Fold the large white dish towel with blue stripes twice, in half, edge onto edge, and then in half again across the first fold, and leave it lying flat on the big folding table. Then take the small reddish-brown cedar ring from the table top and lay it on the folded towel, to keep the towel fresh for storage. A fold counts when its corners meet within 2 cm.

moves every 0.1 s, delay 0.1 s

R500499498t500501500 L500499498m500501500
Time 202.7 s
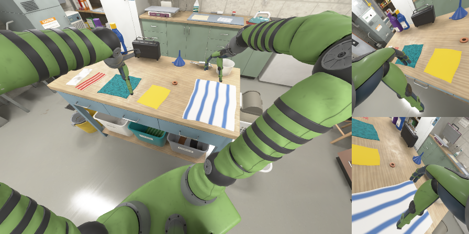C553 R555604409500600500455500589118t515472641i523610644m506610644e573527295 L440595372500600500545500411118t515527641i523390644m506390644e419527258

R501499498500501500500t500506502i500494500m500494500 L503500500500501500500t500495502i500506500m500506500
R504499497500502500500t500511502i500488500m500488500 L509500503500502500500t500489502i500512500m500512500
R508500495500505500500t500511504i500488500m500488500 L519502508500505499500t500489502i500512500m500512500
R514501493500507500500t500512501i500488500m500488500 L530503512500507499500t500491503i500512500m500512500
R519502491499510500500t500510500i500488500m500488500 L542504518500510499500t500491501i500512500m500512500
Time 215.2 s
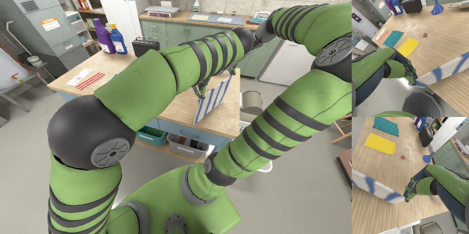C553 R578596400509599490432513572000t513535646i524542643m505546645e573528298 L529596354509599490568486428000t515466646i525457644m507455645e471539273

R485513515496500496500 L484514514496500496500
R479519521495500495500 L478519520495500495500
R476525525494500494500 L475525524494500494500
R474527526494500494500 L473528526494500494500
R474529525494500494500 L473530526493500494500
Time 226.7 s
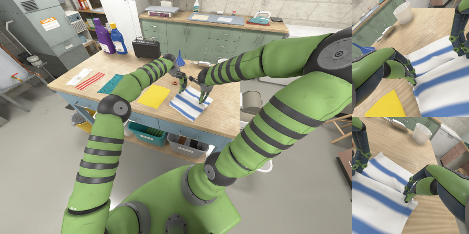C553 R541637386489599495557511582000t514532646i524542644m506545644e572527296 L508637410498599488443489419000t515469646i524457643m505457643e446574314

R514468493500479500500i494484492 L496468467500479499500t502473497
R513470493500479500500 L497470465500478500500i495515493
R512473492500479500500t502528496 L498473464500478500500
R512475492500479500500 L499475464500479500500i494514493e505460464
R512477492500479500500i498482490 L501476462500479500500m499509495e507464464
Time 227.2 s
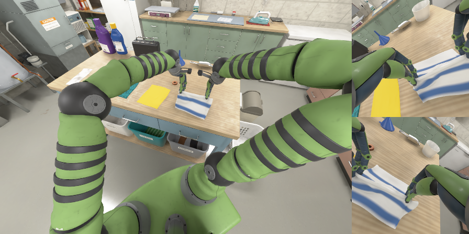C553 R547624384491599491527511596000t513532646i520544645m506545644e579528281 L507624395503599488473490404000t516469647i527459643m506457644e445552298

R510479491500479500500 L502478461500479501500i492512493
R510480491500479500500 L504480460500479501500t501472496
R509481490500479500500i494484491 L505481459500479501500
R508483490500479500500 L506483459500479500500t502473496i495514492
R507485490500479500500i493485492 L507485459500479500500i495515492
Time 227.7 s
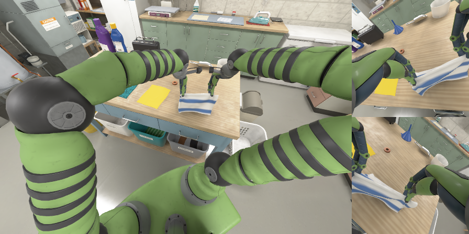C553 R551615380494599489495511599000t515532646i527541643m507545644e587532273 L510615377507599490506490401000t515468647i524457644m505457644e450538281

R506487490500480500500t502528496 L507487461500480501500
R504489490500482500500 L507489465499482501500i494514493
R503492492500486500500 L506492472499487501500
R502494495500490500500 L504495480499491501500i493513493
L501497489i492512493
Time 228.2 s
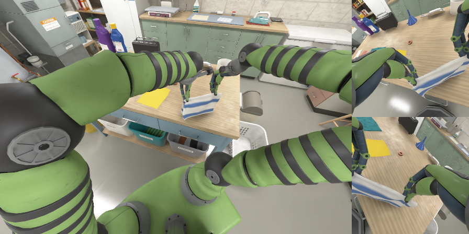C553 R553611377497599488470510595000t515532646i527541644m507545644e594536271 L513611364509599492531489405000t516468647i527458643m505457644e455533270

L500499495500498500500
Li494514492
hold
L498499499
hold
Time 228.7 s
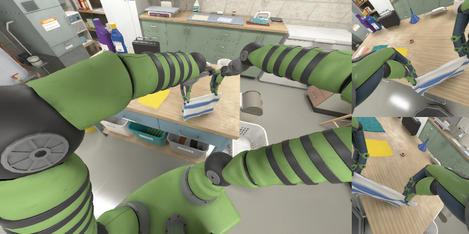C553 R553611376497599488468510594000t515532646i527541644m507545644e594536271 L514611363510599492533490406000t515468647i525458644m505457644e456532269

hold
hold
hold
hold
hold
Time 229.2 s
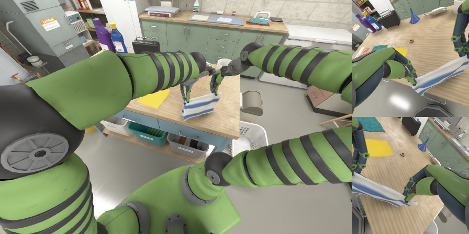C553 R553611376497599488468510594000t515532646i527541644m507545644e594536271 L514611363510599492533489406000t515468647i525458644m505457644e455532269

hold
hold
hold
hold
hold
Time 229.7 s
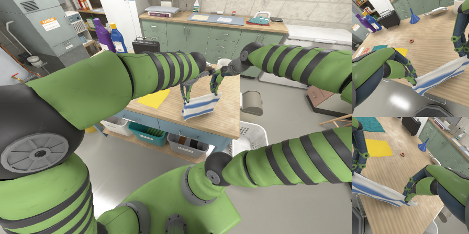C553 R553611376497599488468510594000t515532646i527541644m507545644e594536271 L514611363510599492533489406000t515468647i525458644m505457644e455532269

hold
hold
hold
hold
hold
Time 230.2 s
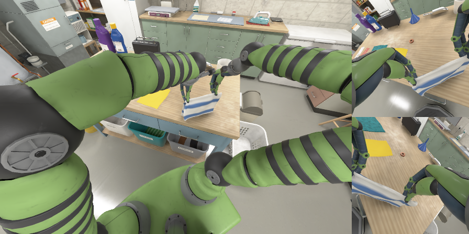C553 R553611376497599488468510594000t515532646i527541644m507545644e594536271 L514611363510599492533489406000t515468647i525458644m505457644e455532269

hold
hold
hold
hold
hold
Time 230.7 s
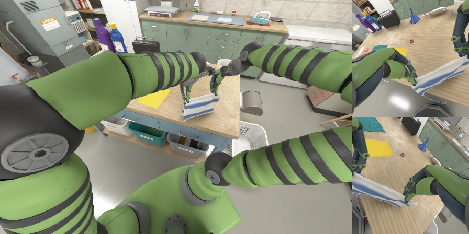C553 R553611376497599488468510594000t515532646i527541644m507545644e594536271 L514611363510599492533489406000t515468647i525458644m505457644e455532269

hold
hold
hold
hold
hold
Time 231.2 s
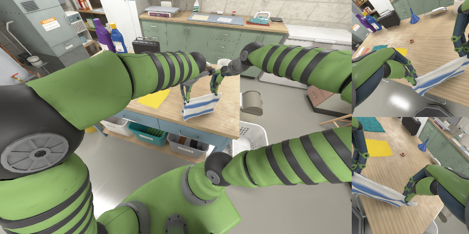C553 R553611376497599488468510594000t515532646i527541644m507545644e594536271 L514611363510599492533489406000t515468647i525458644m505457644e455532269

hold
hold
hold
R499502504498499499500 L497503504498501500500
R497507510497500498500 L495507510496501499500
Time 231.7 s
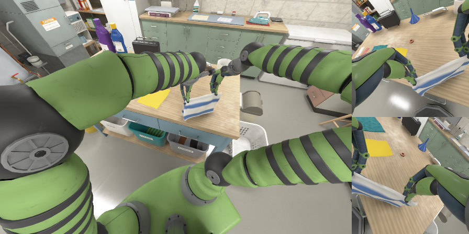C553 R553611376497599488468511594000t515532646i527541644m507545644e594536271 L514611363510599492533489406000t515468647i525458644m505457644e456533270

R493514521494500497500 L491515520493501498500
R491520529491500497500 L488521528491500497500
R489525534489500496500 L486526534489500496500
R488528537489500496500 L486528536489500496500
R488529537489500495500 L485529537488501496500
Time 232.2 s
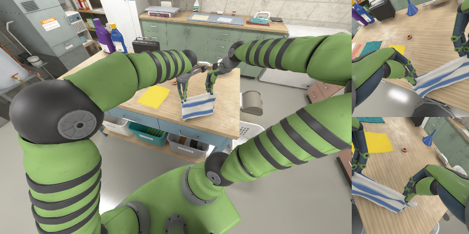C553 R550619387502597476468524592000t515532646i527541644m507545644e585531287 L510619373514597480532476408000t515468647i525458644m505457644e455539281

R488529537489500495500 L485529537489501496500
R488529537488500495500 L485530537489501495500
R488529537489500496500 L485530536490500494500
R488529536489500496500 L485530535491498493500
R489529535489500496500 L485528533494497491500
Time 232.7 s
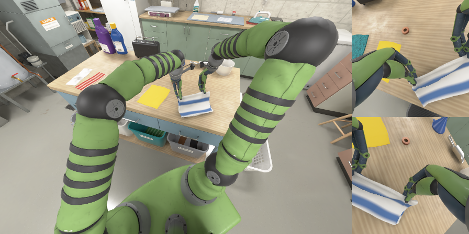C553 R544633404508590457470544585000t515532646i527541644m507545644e557531321 L504633390522590463530457415000t515468647i525458644m505457644e454560304

R490527531490500496500 L485525530498495488500
R491524528491501497500 L485522526502494486500
R492520524493500497500 L486519522506493484500
R493517522494500498500 L487516519508492484500
R493514521496500498500 L488512518508492486500
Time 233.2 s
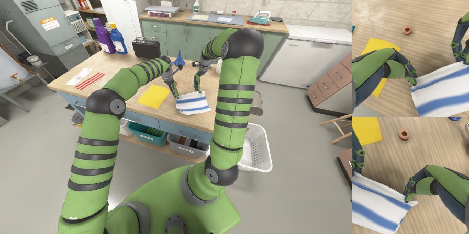C553 R540643416512582445473556578000t515532646i526541644m507545644e544542341 L500643402543584468529453416000t515468647i525458644m505457644e445568310

R494511519 L489509517507493489500
R495507515499500499500 L492507514506496492500
R497504511 L493504510504498495500
L496501505503499497500
R500501502
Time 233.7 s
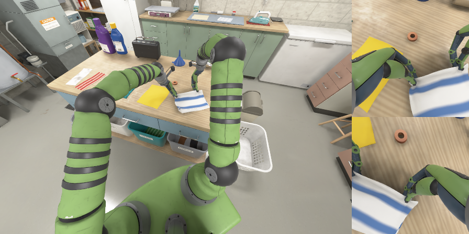C553 R537646422513581443473559576000t515532646i526541644m507545644e540549348 L498646408554581477529456415000t515468647i525458644m505457644e439569311

L498499500
hold
hold
hold
hold
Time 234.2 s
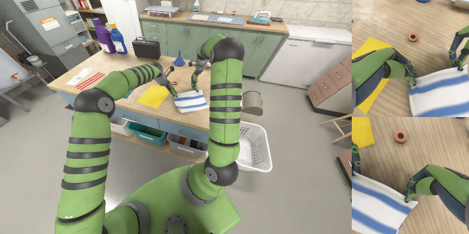C553 R537647423513581443473558577000t515532646i526541644m507545644e540549348 L498646409555581478529457415000t515468647i525458644m505457644e439568311

hold
hold
hold
hold
hold
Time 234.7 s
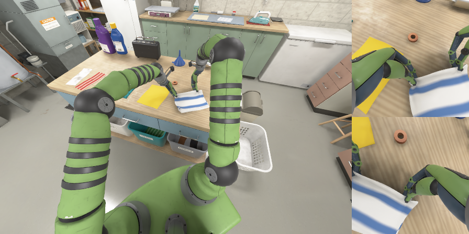C553 R537647423513581443473558577000t515532646i526541644m507545644e540549348 L498646409555581478529457415000t515468647i525458644m505457644e439568311

hold
hold
hold
hold
hold
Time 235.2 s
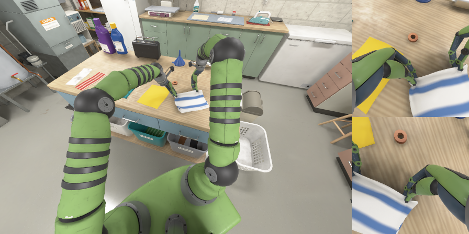C553 R537647423513581443473558577000t515532646i526541644m507545644e540549348 L498646409555581478529457415000t515468647i525458644m505457644e439568311

hold
hold
hold
hold
hold
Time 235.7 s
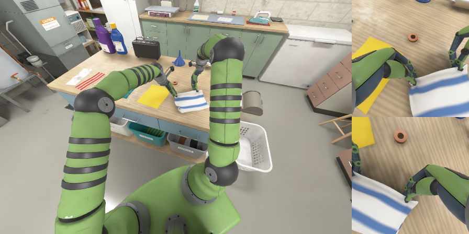C553 R537647423513581443473558577000t515532646i526541644m507545644e540549348 L498646409555581478529457415000t515468647i525458644m505457644e439568311

hold
hold
hold
hold
hold
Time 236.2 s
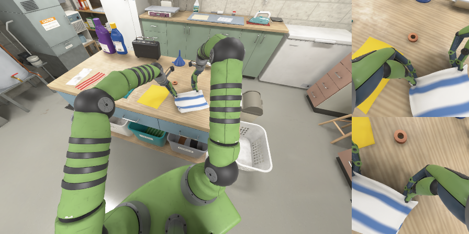C553 R537647423513581443473558577000t515532646i526541644m507545644e540549348 L498646409555581478529457415000t515468647i525458644m505457644e439568311

hold
hold
hold
hold
hold
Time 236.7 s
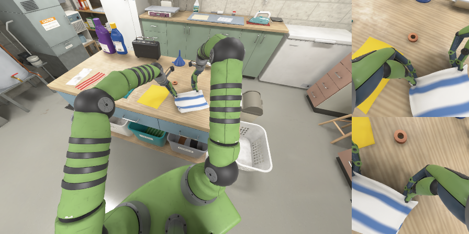C553 R537647423513581443473558577000t515532646i526541644m507545644e540549348 L498646409555581478529457415000t515468647i525458644m505457644e439568311

hold
hold
hold
hold
hold
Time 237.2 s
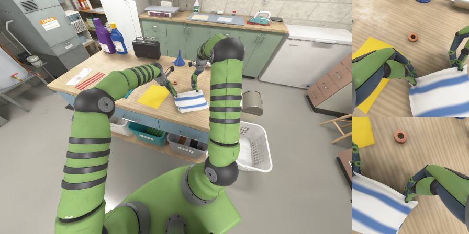C553 R537647423513581443473558577000t515532646i526541644m507545644e540549348 L498646409555581478529457415000t515468647i525458644m505457644e439568311

hold
hold
hold
hold
hold
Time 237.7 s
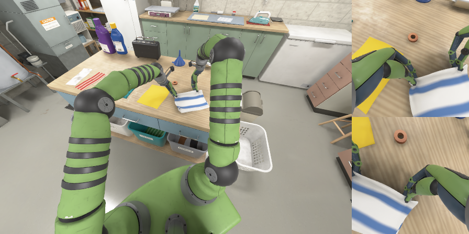C553 R537647423513581443473558577000t515532646i526541644m507545644e540549348 L498646409555581478529457415000t515468647i525458644m505457644e439568311

hold
hold
hold
hold
hold
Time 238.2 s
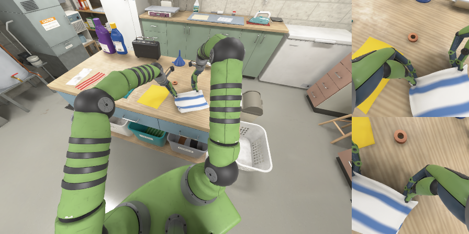C553 R537647423513581443473558577000t515532646i526541644m507545644e540549348 L498646409555581478529457415000t515468647i525458644m505457644e439568311

hold
hold
hold
hold
hold
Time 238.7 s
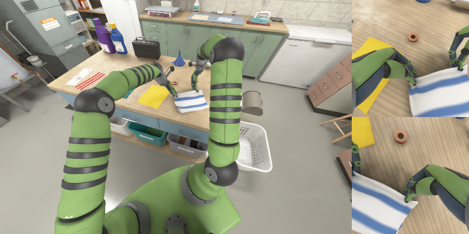C553 R537647423513581443473558577000t515532646i526541644m507545644e540549348 L498646409555581478529457415000t515468647i525458644m505457644e439568311

hold
hold
hold
hold
hold
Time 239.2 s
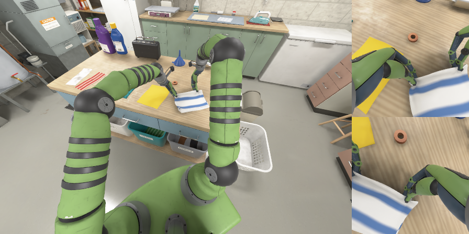C553 R537647423513581443473558577000t515532646i526541644m507545644e540549348 L498646409555581478529457415000t515468647i525458644m505457644e439568311

hold
hold
hold
hold
hold
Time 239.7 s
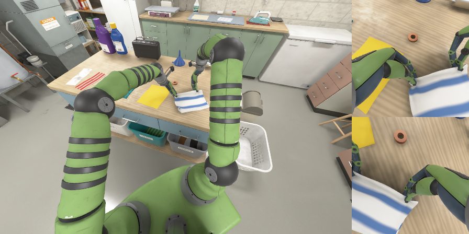C553 R537647423513581443473558577000t515532646i526541644m507545644e540549348 L498646409555581478529457415000t515468647i525458644m505457644e439568311

hold
hold
hold
hold
hold
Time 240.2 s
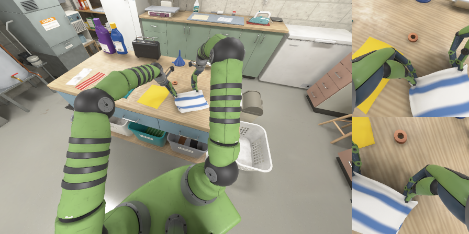C553 R537647423513581443473558577000t515532646i526541644m507545644e540549348 L498646409555581478529457415000t515468647i525458644m505457644e439568311

hold
hold
hold
hold
hold
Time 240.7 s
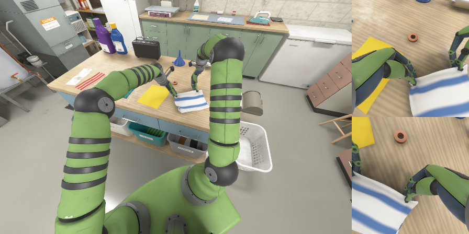C553 R537647423513581443473558577000t515532646i526541644m507545644e540549348 L498646409555581478529457415000t515468647i525458644m505457644e439568311

hold
hold
hold
hold
hold
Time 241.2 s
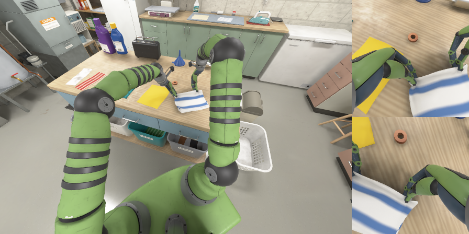C553 R537647423513581443473558577000t515532646i526541644m507545644e540549348 L498646409555581478529457415000t515468647i525458644m505457644e439568311

R502496496501501500500 L500495497500501502500
R503492493502501500500 L501492495499503505500
R505485488505500501500 L504485490498505509500
R506481484507500502500 L505481487497506512500
R507476481509500503500 L508477484496508515500
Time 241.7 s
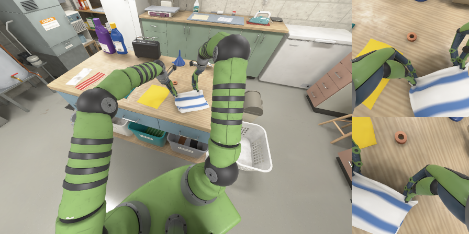C553 R538643420512584447473554579000t515532646i526541644m507545644e543544343 L499642406546585474530457415000t515468647i525458644m505457644e443567310

R508474479510500503500 L509475482496509517500
R509474477510500503500 L509475480497508517500
R509473475510500503500 L509474477499506515500
R510472472511500504500 L509473474503505512500
R510471469512500504500 L509472471507503510500e506466472
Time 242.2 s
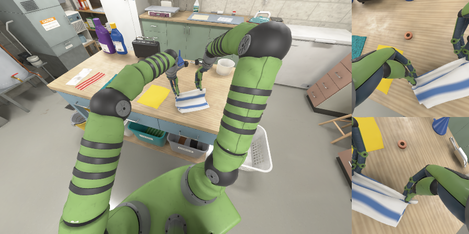C553 R541632410507592461470539587000t515532646i526541644m507545644e555532324 L502632397521592467530462413000t515468647i525458644m505457644e455562305

R512471466513501504500 L510471467510502507500e502458464
R512472465513500504500 L510472465512501506500e501457459
R513473465512500504500 L510473464512501505500
R513474465511500504500 L510475464512500504500
R512476466510500503500 L509477466510500503500
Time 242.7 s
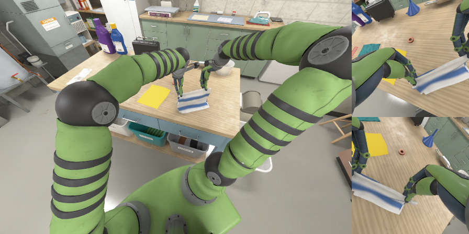C553 R546620397501598480468520593000t515532646i527541644m507545644e577529298 L507620383512598484532481407000t515468647i525458644m505457644e456544287

R511479469508500503500 L509480468508500502500
R509484476505500502500 L506484475505500502500
R506489483503500501500e518508478 L504489482
R503494491e511505489 L501494490501500501500
hold
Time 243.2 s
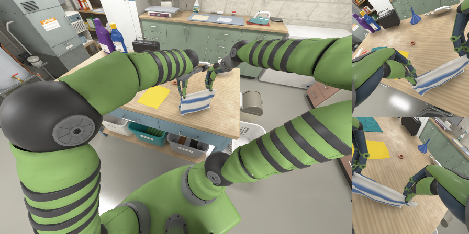C553 R549614388498599488467510594000t515532646i527541644m507545644e589533283 L510614374509599492533489406000t515468647i525458644m505457644e456537277

hold
R501499499
hold
hold
hold
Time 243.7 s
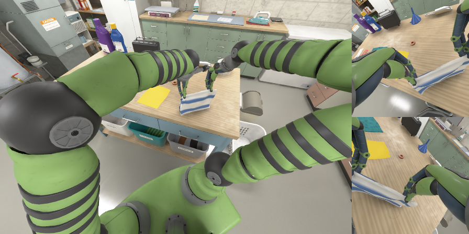C553 R549614387498599488467511594000t515532646i527541644m507545644e589533283 L510614374509599492533489406000t515468647i525458644m505457644e457537277

hold
hold
hold
hold
hold
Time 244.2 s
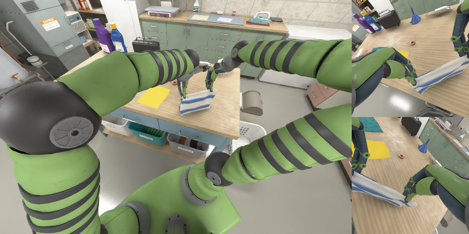C553 R549614387498599488467511594000t515532646i527541644m507545644e589533283 L510614374509599492533489406000t515468647i525458644m505457644e457537277

hold
hold
hold
hold
hold
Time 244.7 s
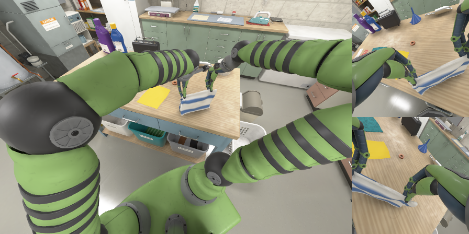C553 R549614387498599488467511594000t515532646i527541644m507545644e589533283 L510614374509599492533489406000t515468647i525458644m505457644e457537277

hold
hold
hold
hold
hold
